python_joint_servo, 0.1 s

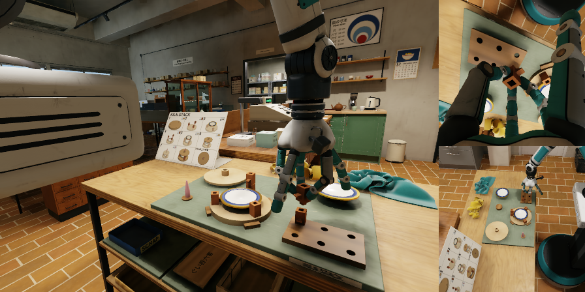R joints 27 34 119 0 27 -85, 461 -205 135, 0 0 -100, 52 85 0, 20, tips 0 -18 146, 100 -33 140, 10 15 146, -10 15 146, -91 -29 145. Torso joints 849. Base. Camera 40 -279 325, 81 54 -22, 55 -84 -4
arm.servo_j([0.471, 0.586, 2.077, -0.006, 0.474, -1.486])
arm.gripper.move(0.020)
arm.move_thumb(0.000, -0.018, 0.146)
arm.move_index(0.100, -0.033, 0.140)
arm.move_middle(0.010, 0.015, 0.146)
arm.move_ring(-0.010, 0.015, 0.146)
arm.move_little(-0.091, -0.029, 0.145)
torso.move(0.849)
base.move(0.000, 0.000, 0.000)

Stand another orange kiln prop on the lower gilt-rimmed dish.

arm.servo_j([0.445, 0.581, 2.081, 0.000, 0.484, -1.299])
arm.gripper.move(0.005)
arm.move_thumb(0.000, -0.002, 0.138)
arm.move_index(0.100, -0.032, 0.140)
arm.move_middle(0.005, 0.004, 0.140)
arm.move_ring(-0.005, 0.003, 0.139)
arm.move_little(-0.089, -0.029, 0.145)
